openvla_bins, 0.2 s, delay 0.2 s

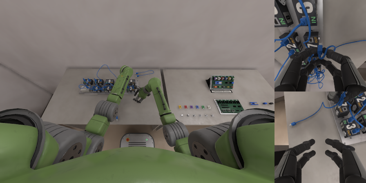R -6 56 791, -48 43 77, 21 -79 57, 27, tips 18 -21 146, 18 22 146, -18 21 147, -18 -22 146. L -170 -34 858, -37 42 83, -8 88 -48, 6, tips 18 10 145, 18 -12 146, -18 -3 147, -18 6 147. Base. Head 0 60. Camera 838, 0 -49 -87

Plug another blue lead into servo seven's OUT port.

128 128 128 128 128 128 54 128 128 128 128 128 128 128 128 128 128 128 128 128 125 132 128 128 128 0 128 128 128 128 128 128 128 128 128 128 128 128 128 128 128 128 128
